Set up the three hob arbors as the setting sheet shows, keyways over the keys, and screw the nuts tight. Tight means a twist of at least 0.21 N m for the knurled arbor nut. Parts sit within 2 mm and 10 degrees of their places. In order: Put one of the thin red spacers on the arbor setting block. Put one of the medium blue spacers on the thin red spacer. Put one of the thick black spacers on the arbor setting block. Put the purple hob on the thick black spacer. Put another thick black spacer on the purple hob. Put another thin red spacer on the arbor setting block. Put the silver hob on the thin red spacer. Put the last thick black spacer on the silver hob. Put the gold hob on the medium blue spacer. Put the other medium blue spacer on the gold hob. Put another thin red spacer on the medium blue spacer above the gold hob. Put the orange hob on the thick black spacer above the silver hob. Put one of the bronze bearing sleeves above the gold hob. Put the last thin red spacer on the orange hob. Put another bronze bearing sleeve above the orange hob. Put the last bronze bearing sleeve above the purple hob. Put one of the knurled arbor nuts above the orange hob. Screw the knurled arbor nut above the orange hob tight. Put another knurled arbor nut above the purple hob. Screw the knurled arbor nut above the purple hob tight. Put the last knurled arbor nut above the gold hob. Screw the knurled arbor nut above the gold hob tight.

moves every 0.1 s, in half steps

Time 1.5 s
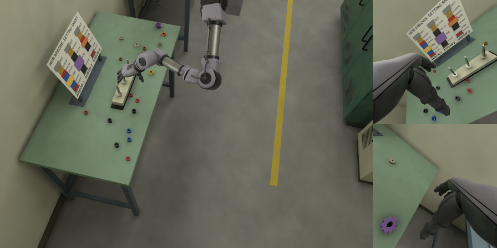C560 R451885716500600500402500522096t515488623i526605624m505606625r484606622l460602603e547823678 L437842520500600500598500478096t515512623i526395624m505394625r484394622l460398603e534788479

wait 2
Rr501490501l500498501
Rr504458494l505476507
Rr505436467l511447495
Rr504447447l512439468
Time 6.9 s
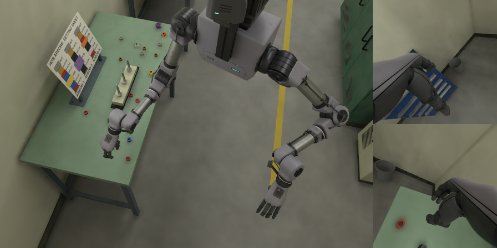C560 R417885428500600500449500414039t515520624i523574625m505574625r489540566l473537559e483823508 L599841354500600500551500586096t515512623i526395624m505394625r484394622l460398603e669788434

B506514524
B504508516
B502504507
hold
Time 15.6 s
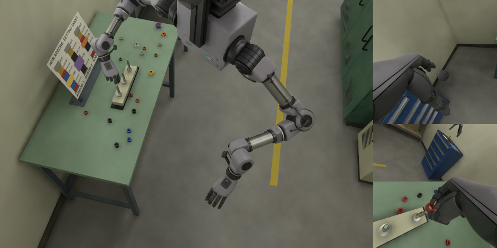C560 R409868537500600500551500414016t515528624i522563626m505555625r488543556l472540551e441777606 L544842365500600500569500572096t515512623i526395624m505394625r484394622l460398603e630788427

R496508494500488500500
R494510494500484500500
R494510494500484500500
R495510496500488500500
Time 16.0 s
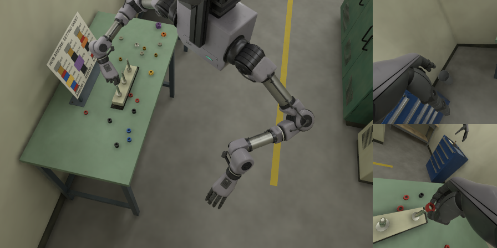C560 R408870536500600500560500420016t515528624i522563626m505555625r488543556l472540551e444785603 L544842365500600500569500572096t515512623i526395624m505394625r484394622l460398603e630788428

R499510496500492500500
R500514500t502512497i499491497m500494497
R500518500
R500522500
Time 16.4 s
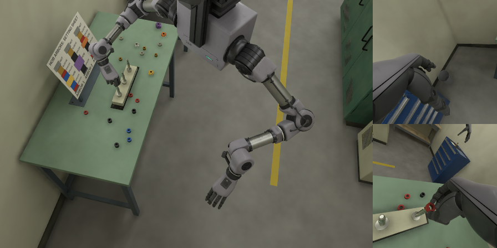C560 R408873536500600500562500422015t516528625i522562626m505555625r488543556l472540551e445790600 L544842365500600500569500572096t515512623i526395624m505394625r484394622l460398603e630788428

R498522499
R500526500
R500530500
R501532498
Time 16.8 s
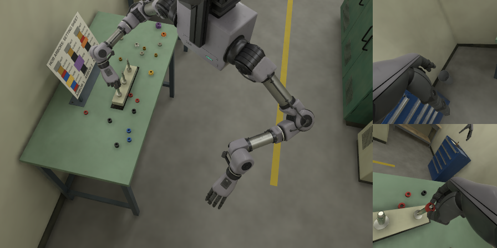C560 R408879536500600500562500422015t516528625i522562626m505555625r488543556l472540551e448796596 L544842365500600500569500572096t515512623i526395624m505394625r484394622l460398603e630788428

R502534501
R500534500
R500532500
R500532500
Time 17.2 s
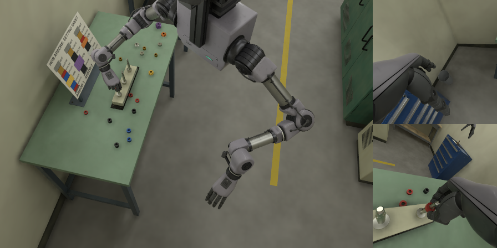C560 R408886536500600500562500422015t516528625i522562626m505555625r488543556l472540551e451802592 L544842365500600500569500572096t515512623i526395624m505394625r484394622l460398603e630788428

R499534502
R497542501
R497550501
R500538500
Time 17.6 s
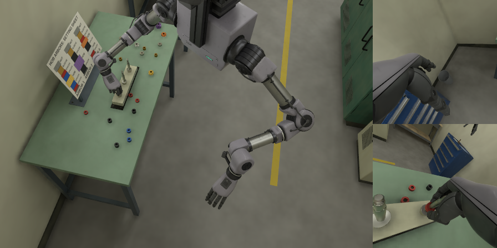C560 R408895536501600500562499421015t516528625i522562626m505555625r488543556l472540551e452807585 L544842365500600500569500572096t515512623i526395624m505394625r484394622l460398603e630788428

R500522500
R499512502
R499510502
Rt500513497m500496498
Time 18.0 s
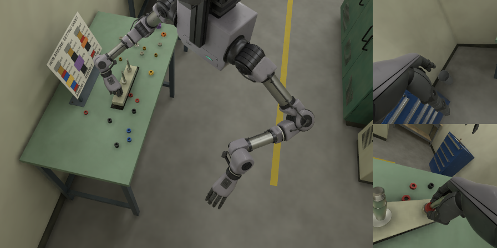C560 R408898536500600500562500422015t516528625i522562626m505555625r488543556l472540551e453809582 L544842365500600500569500572096t515512623i526395624m505394625r484394622l460398603e630788428

Rt500514496m500495497
Rt500515496i499490497
Rt500517495m500493496
Rt501513497i499492498m500495498
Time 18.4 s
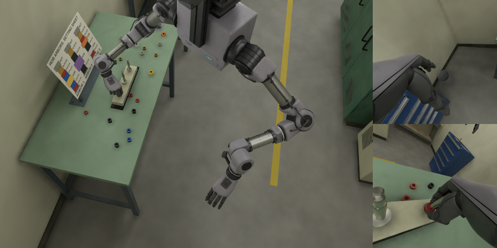C560 R408898536500600500562500422015t515528624i522563626m505555625r488543556l472540551e453809582 L544842365500600500569500572096t515512623i526395624m505394625r484394622l460398603e630788428

R500502500500498500500t500504499i500497499m500498499
Rt501499500i500501500m500501500
R500500500t500499500
R499498502t500499500i500501500m500501500
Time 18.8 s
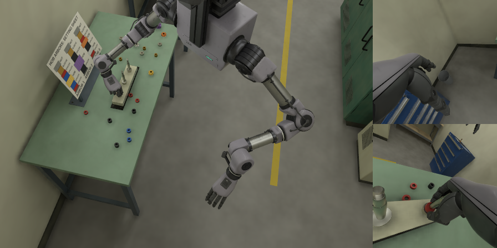C560 R408898536500600500563500422019t515527625i522564626m505556625r488543556l472540551e453809582 L544842365500600500569500572096t515512623i526395624m505394625r484394622l460398603e630788427

R499490502t500499500i500501500m500501500
R500478500500502500500t500497500i500503500m500503500
R498448499t500494500i501506500m500509500r500499503l500499502
R500418500t500492499i501508499m500515500r500499505l500499504
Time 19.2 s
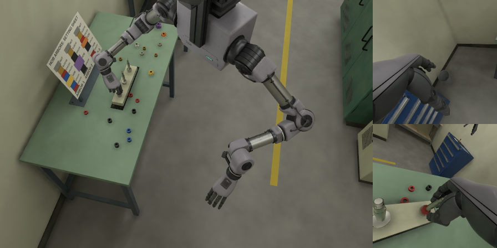C560 R408890536500600500562500422027t515523625i522569626m505562625r488542557l472540552e452806586 L544842365500600500569500572096t515512623i526395624m505394625r484394622l460398603e630788427

R499400502t500493500i501507500m500514501r500499505l500499504
R500394500t500497500r500499506l500499505
R501406496498498499500t499500500i500502500m500504500r500499505l500499504
R504426487t500502500r500499504l500499504
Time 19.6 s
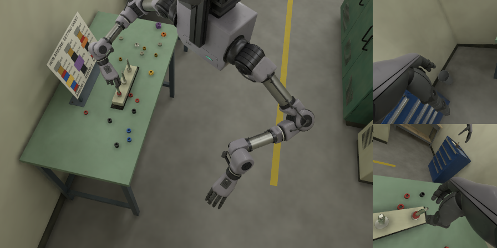C560 R408870535499600500563501422040t515519624i523574626m505574625r489541564l473538558e445789600 L544842365500600500569500572096t515512623i526395624m505394625r484394622l460398603e630788427

R513458460499498497500
R523482430r500499501
R529496402
R533502391500498500500
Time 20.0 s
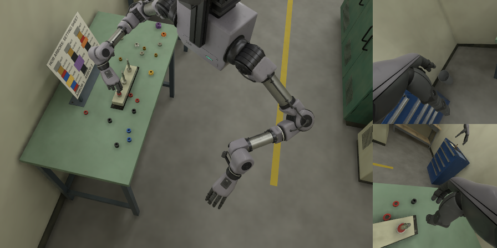C560 R412866520500600500563500423039t515520624i523574625m505574625r489540566l473538559e447795596 L544842365500600500569500572096t515512623i526395624m505394625r484394622l460398603e630788428

R533510385
R534524383
R532552386
R534580387500498500500
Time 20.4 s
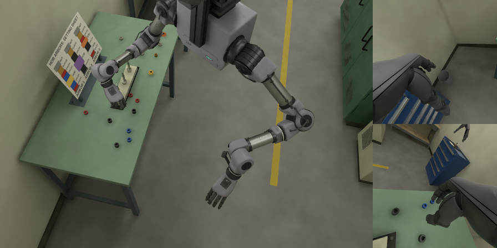C560 R419874496500600500564500423039t515520624i523574625m505574625r489540566l473538559e459818569 L544842365500600500569500572096t515512623i526395624m505394625r484394622l460398603e630788428

R537600384
R535606385
R533604391501498503500
R529594402
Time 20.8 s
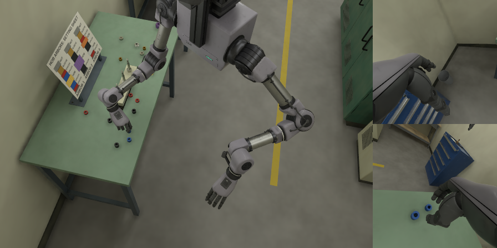C560 R427895472501600500565499424039t515520624i523574625m505574625r489540566l473538559e468824537 L544842365500600500569500572096t515512623i526395624m505394625r484394622l460398603e630788428

R520568431499498502500
R510540463
R501516490
R501506496
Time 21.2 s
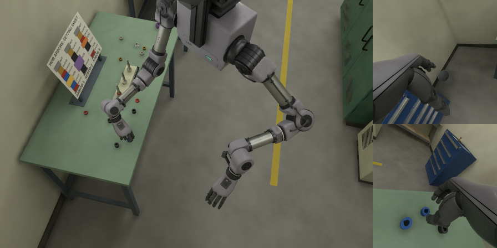C560 R429903465501600500566500425039t515520624i523574625m505574625r489540566l473538559e467822525 L544842365500600500569500572096t515512623i526395624m505394625r484394622l460398603e630788428

R500502500499500502500
hold
hold
hold
R500500500500506500500
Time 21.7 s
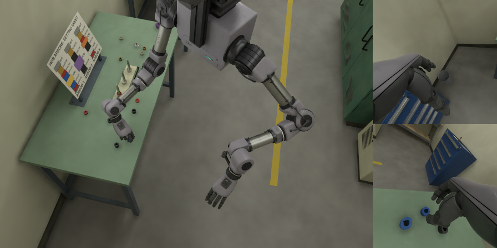C560 R429903465500600500566500425039t515520624i523574625m505574625r489540566l473538559e468822525 L544842365500600500569500572096t515512623i526395624m505394625r484394622l460398603e630788427

R500500500500516500500
R499500502500534500500
R499500502500554500500
R502500501500570500500
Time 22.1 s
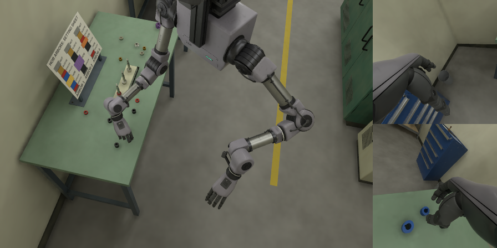C560 R428903465500600500546500411039t515520624i523574625m505574625r489540566l473538559e473824530 L544842365500600500569500572096t515512623i526395624m505394625r484394622l460398603e630788427

R503500499500578500500
R503500499499576502500
R502500501499566502500
R500500500499546502500
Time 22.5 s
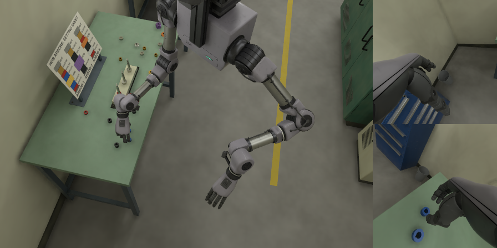C560 R429903465500600500496500400039t515520624i523574625m505574625r489540566l473538559e486826536 L544842365500600500569500572096t515512623i526395624m505394625r484394622l460398603e630788427

R501500498499526502500
hold
R500500500500502500500
hold
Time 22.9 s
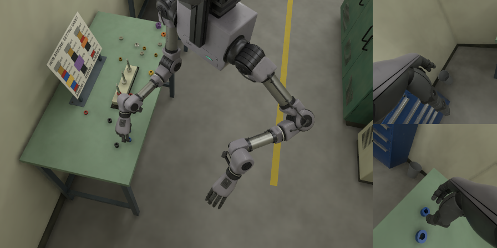C560 R429903465500600500484500401039t515520624i523574625m505574625r489540566l473538559e489826536 L544842365500600500569500572096t515512623i526395624m505394625r484394622l460398603e630788427

hold
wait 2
R500508500
R501520498t500502500i500498500m500499500
R501540498t500505500i500495500m500495500
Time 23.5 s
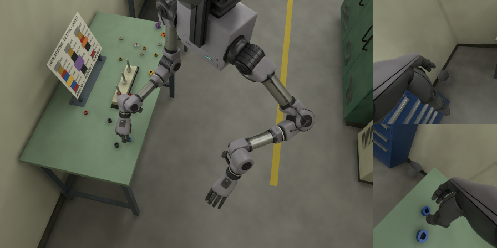C560 R429905465500600500484500401039t515520624i523574625m505574625r489540566l473538559e488826535 L544842365500600500569500572096t515512623i526395624m505394625r484394622l460398603e630788427

R501552498
R502546501t500505500i500495500m500495500
R503528499t500504500i500495500m500495500
R502514501t500504500i500495500m500495500
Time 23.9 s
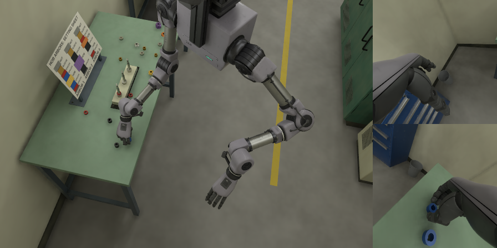C560 R429914465500600500484500401027t515526624i522568625m505568625r489540566l473538559e485826533 L544842365500600500569500572096t515512623i526395624m505394625r484394622l460398603e630788428

R500504500t500504500i500495500m500495500
Rt500504500i500495500m500495500
Rt499500500i499495500m500495500
R500502500t500504499i500498499m500499499
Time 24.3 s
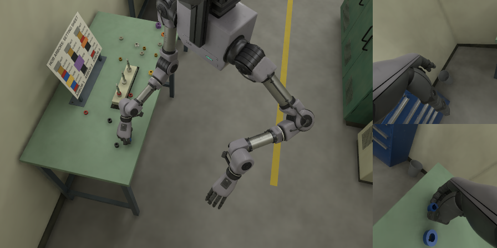C560 R429914465500600500484500401021t515527625i522563626m505563626r489540566l473538559e485826532 L544842365500600500569500572096t515512623i526395624m505394625r484394622l460398603e630788428

Rt501512497i500496498m500497498r500501498l500500498
Rt502519494i500494497m500495497r500500497
Rm500493497l500500497
R500498500t502517495i499492498m500492497r500500497
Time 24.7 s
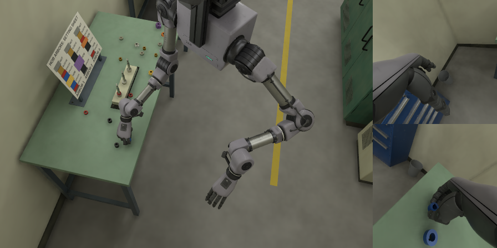C560 R429914465500600500484500401018t515530624i522563625m505564625r489540563l473538557e485826532 L544842365500600500569500572096t515512623i526395624m505394625r484394622l460398603e630788427

R500490500i499491498r500500497l500500498
R499478502l500500498
R498448506500496500500r500500497l500500498
R494420519500492500500
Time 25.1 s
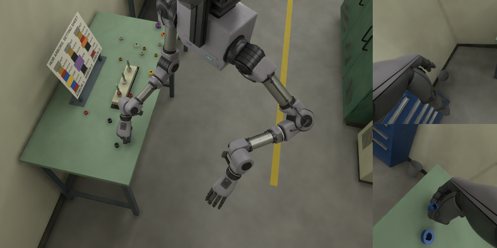C560 R429907465500600500486500401018t515530624i522563625m505564625r489540559l473538554e488826537 L544842365500600500569500572096t515512623i526395624m505394625r484394622l460398603e630788427

R484400549500478500500r500501497l500501498
R476396581500464500500
R469392602500452500500
R468390612501446498500r500501499l500501498
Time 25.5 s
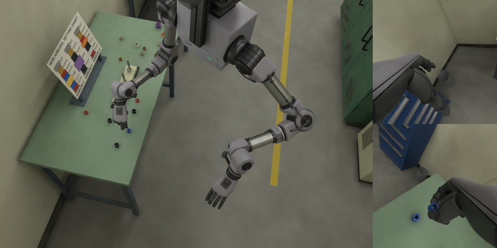C560 R425887480499600500508500400018t515530624i522563625m505564625r488541557l473539553e483826553 L544842365500600500569500572096t515512623i526395624m505394625r484394622l460398603e630788427

R467398615501446498500
R466410617501446498500
R467440615501446496500r500501499l500501499
R465468615501446496500
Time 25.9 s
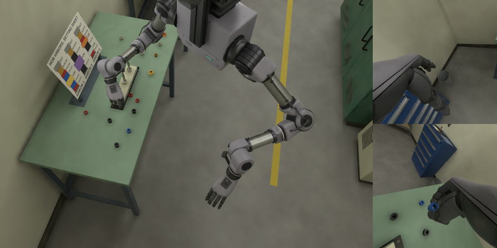C560 R418870503499600500545501411018t515530624i522563625m505564625r488542556l472540551e461814581 L544842365500600500569500572096t515512623i526395624m505394625r484394622l460398603e630788427

R465488617501444496500
R467496615501446498500
R468500607499450497500
R471500598501454498500
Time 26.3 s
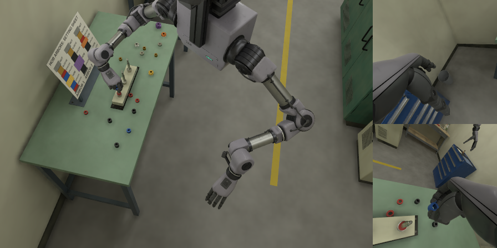C560 R412868527500600500576500435018t515530624i522563625m505564625r488543556l472540551e447797594 L544842365500600500569500572096t515512623i526395624m505394625r484394622l460398603e630788427

R479500571501468498500
R488500542500480500500
R494500517
hold
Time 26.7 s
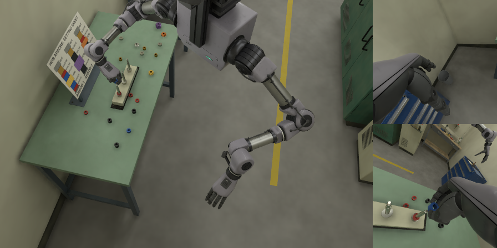C560 R409868537500600499585500448018t515530624i522563625m505564625r488543556l472540551e444793596 L544842365500600500569500572096t515512623i526395624m505394625r484394622l460398603e630788427

hold
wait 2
R499506502500502500500
R499512504500504500500
R501516504500506500500
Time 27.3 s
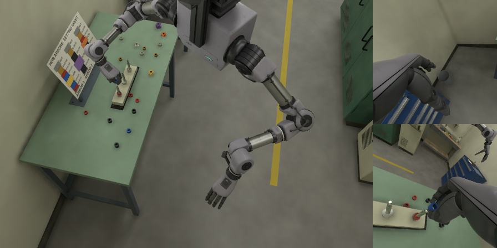C560 R409869537500600500585500447018t515530624i522563625m505564625r488543556l472540551e444793596 L544842365500600500569500572096t515512623i526395624m505394625r484394622l460398603e630788427

R499516502
R500518500
R500518500
R500520500
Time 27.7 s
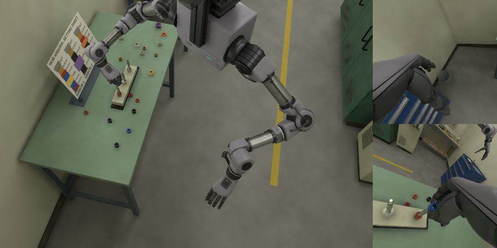C560 R409873538500600499584500445018t515530624i522563625m505564625r488543556l472540551e446796594 L544842365500600500569500572096t515512623i526395624m505394625r484394622l460398603e630788427

R500522500
R500526500
R500530500
R500532500502502501500
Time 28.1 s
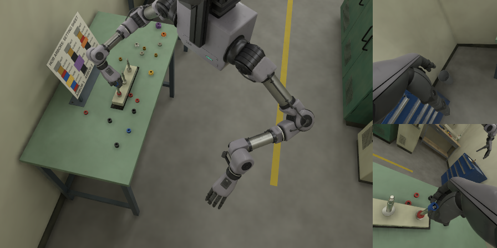C560 R409878538500600499584500445018t515530624i522563625m505564625r488543556l472540551e448801590 L544842365500600500569500572096t515512623i526395624m505394625r484394622l460398603e630788428

R500532500
R500534500
R499534502
R499534502
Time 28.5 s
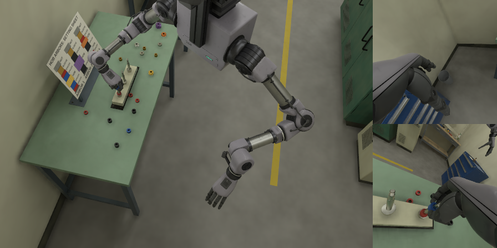C560 R409886537500600500583500444018t515531624i522563625m505564625r488543556l472540551e450805585 L544842365500600500569500572096t515512623i526395624m505394625r484394622l460398603e630788428

R499534502
R497540501
R497546501
R499534502
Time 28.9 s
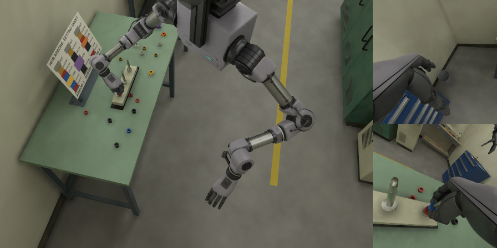C560 R409894537500600500583500445018t515531624i522563625m505564625r488543556l472540551e451810579 L544842365500600500569500572096t515512623i526395624m505394625r484394622l460398603e630788428

R499518502t501512497i499492497m500492497
R499506502t501510497m500493497
Rt501512497m500492497
Rt502514496m500491497
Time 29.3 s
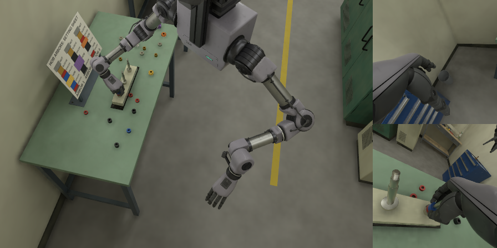C560 R409896537500600500583500445018t515530624i522563625m505564625r488543556l472540551e451811577 L544842365500600500569500572096t515512623i526395624m505394625r484394622l460398603e630788428

Rt502515496i499492498
R497500501t501512497i500494499m500493498
R497500501500498500500t500504499i500498499m500498499
Rt500499500i500500499m500500499
R499500502500500500500t500499500m500501500
R499498502t500499500i500501500
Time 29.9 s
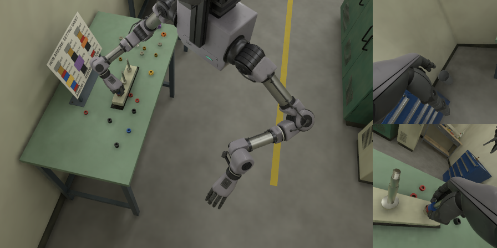C560 R409896538500600500584500445021t515529624i522565625m505566625r488543556l472540551e451811576 L544842365500600500569500572096t515512623i526395624m505394625r484394622l460398603e630788427

R499488502t500499500m500501500
R498472499t500497500i500503500m500502499
R498440499500502500500t500493500i501507500m500506499r500499503l500499502
R499412502500504500500t500492500i501509500m500508500r500498506l501498505
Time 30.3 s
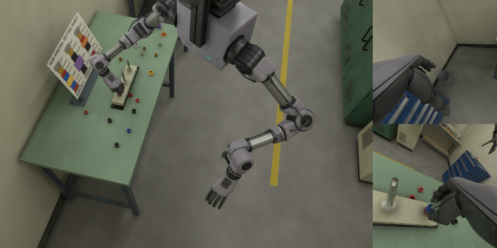C560 R409890538500600500583500445027t515526624i522568625m505568625r488542556l472540551e450808582 L544842365500600500569500572096t515512623i526395624m505394625r484394622l460398603e630788427

R499396502500512500500i501506500m500506500r500498508l501498506
R501394498498522499500t500496500l500498506
R498422487499532497500r500499504l500499504
R495454471499538497500
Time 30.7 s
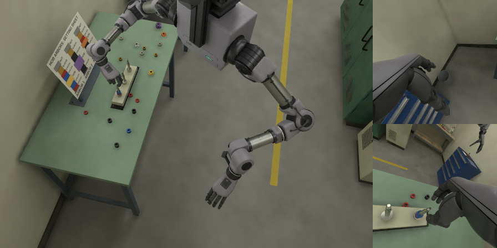C560 R408870537499600501575501433039t515520624i523574625m505574625r489540564l473538558e444790599 L544842365500600500569500572096t515512623i526395624m505394625r484394622l460398603e630788427

R484510440499542497500r500500502
R474560410498542499500l500500501
R470594385498544499500
R468608378499544502500
